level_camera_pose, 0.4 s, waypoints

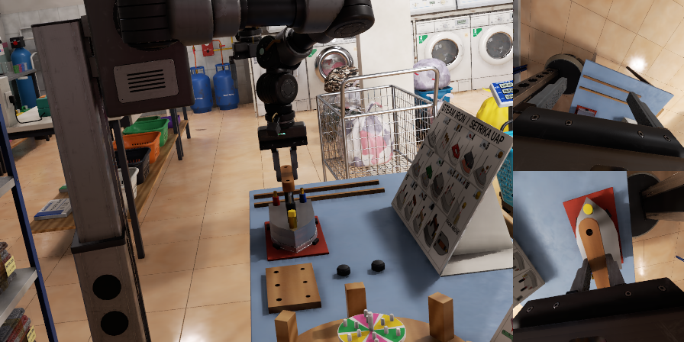R 21 422 1377, 0 100 0, -100 0 0, 27. L -32 254 1806, 0 100 0, 99 0 17, 110. Base. Camera 582, -3 28 96, 99 12 0
R505606594500600500400500500027 L492563701500600500599500517110 B500500500

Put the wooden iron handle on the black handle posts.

R505608594500600500400500500016
